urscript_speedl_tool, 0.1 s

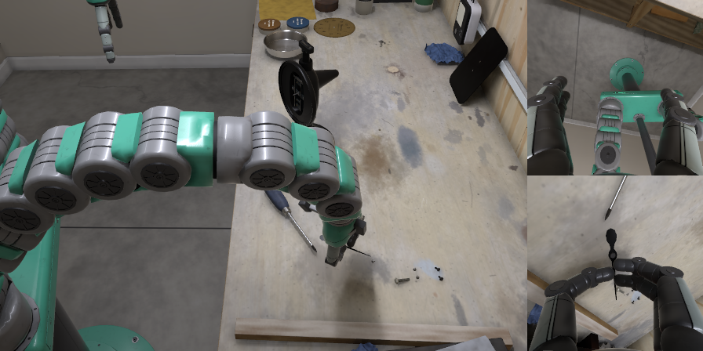R 132 765 590, 16 96 24, 49 -29 83, 0, tips 0 -9 129, 12 6 131, -12 6 130. L -344 487 946, 0 100 0, 18 0 -98, 126, tips 0 75 145, 12 -74 147, -12 -74 147. Camera 845, -3 69 72, 100 4 0

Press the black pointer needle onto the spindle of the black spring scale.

speedl(in_tool([0.124, 0.105, -0.030, -0.36, -0.16, 0.41]), a=5) # right
rq_move(255) # right
set_thumb([0.000, 0.000, 0.000]) # right
set_index([0.000, 0.000, 0.000]) # right
set_middle([0.000, 0.000, 0.000]) # right
speedl(in_tool([0.000, 0.000, 0.000, 0.00, 0.00, 0.00]), a=5) # left
rq_move(0) # left
set_thumb([0.000, 0.000, 0.000]) # left
set_index([0.000, 0.000, 0.000]) # left
set_middle([0.000, 0.000, 0.000]) # left
